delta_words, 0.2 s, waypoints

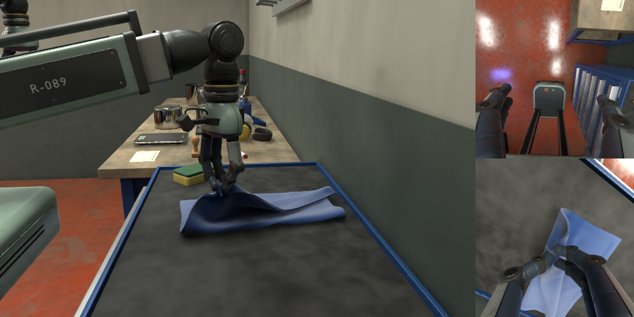R -32 239 651, -2 100 -3, -62 1 78, 0, tips 0 -10 145, 12 6 145, -12 5 146. L -564 92 1036, 0 100 0, 100 0 4, 126, tips 0 75 145, 12 -74 147, -12 -74 147. Camera 335, 0 29 96, 100 2 0

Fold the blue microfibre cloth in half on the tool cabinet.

R left 27 up 3 away 40 tipnear 1 cw 10 tipleft 1t500516492i500490495m500487494 L right 0 tipaway 0
